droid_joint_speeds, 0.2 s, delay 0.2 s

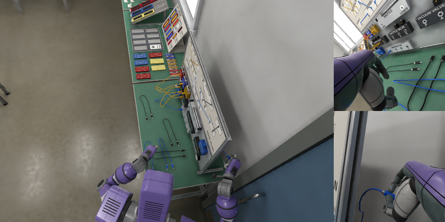R joints 58 46 -2 128 25 -72 58, 575 -282 355, 72 24 -65, 68 -40 61, 1, tips 18 35 107, 19 56 108, 6 45 63, -10 43 56. L joints 39 31 -17 139 12 -84 30, 484 162 139, 35 -3 -94, -93 9 -35, 11, tips 17 -29 107, 18 -65 108, 7 -44 74, -10 -41 66. Torso joints 425. Base. Camera -19 -21 1576, 50 14 -85, 39 -92 8

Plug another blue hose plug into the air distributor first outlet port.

[0.22, 0.21, -0.07, 0.06, 0.15, 0.03, -0.33, 1.00, 0.000, 0.000, 0.000, 0.000, 0.000, 0.000, 0.000, 0.000, 0.000, 0.000, 0.000, 0.000, 0.00, 0.00, 0.00, 0.00, 0.00, 0.00, 0.00, 0.89, 0.000, 0.000, 0.000, 0.000, 0.000, 0.000, 0.000, 0.000, 0.000, 0.000, 0.000, 0.000, 0.000, 0.000, 0.000, 0.00]
